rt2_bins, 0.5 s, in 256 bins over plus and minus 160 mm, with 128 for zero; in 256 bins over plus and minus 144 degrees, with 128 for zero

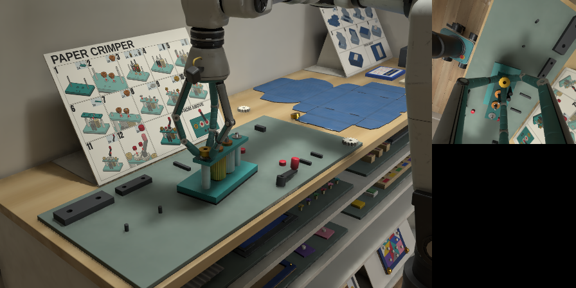R 435 107 109, 2 2 -100, 100 -3 1, 20, tips 0 -16 198, 15 9 199, -14 7 199. Base. Camera -152 692 485, 63 -66 -40, -73 -69 -1

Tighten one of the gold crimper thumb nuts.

0 129 128 128 128 128 149 219 128 115 132 143 139 134 112 136 134 128 128 128
